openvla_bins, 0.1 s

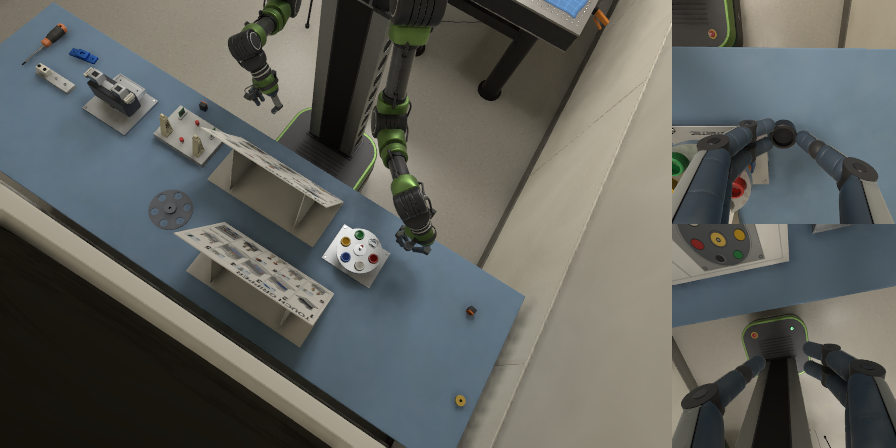R -233 -400 1440, -11 34 93, -79 -60 12, 41, tips 0 -29 146, 12 29 146, -12 29 146. L 228 64 1322, -10 34 94, 79 60 -13, 23, tips 0 21 145, 12 -18 147, -12 -19 147. Base. Camera 1328, 11 -34 -93

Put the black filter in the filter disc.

128 128 128 128 128 128 83 128 128 128 128 128 128 128 128 128 113 125 123 128 127 126 16 128 128 128 128 128 128 128 128 128 128 128 128
